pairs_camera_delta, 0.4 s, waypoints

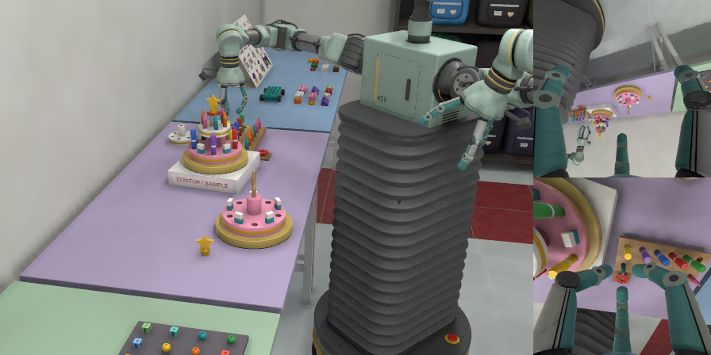R -120 -229 2030, 0 91 41, 51 -35 78, 32, tips 0 -24 147, 21 12 146, -21 12 147. L 412 -78 1317, -37 73 58, -4 61 -79, 142, tips 0 82 147, 71 -41 147, -71 -41 147. Base. Camera 831, 1 -90 -43

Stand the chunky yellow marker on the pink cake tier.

R: position x=-2 y=+72 z=+44 rotation rx=+1.2 ry=-0.1 rz=+0.3 grip=-1 thumb thumb_x=+0 thumb_y=+0 thumb_z=+0 index index_x=+0 index_y=+0 index_z=+0 middle middle_x=+0 middle_y=+0 middle_z=+0 | L: position x=+0 y=+0 z=+0 rotation rx=+0.1 ry=+0.0 rz=+0.0 | base forward=+0 left=+0 turn_left=+0.0
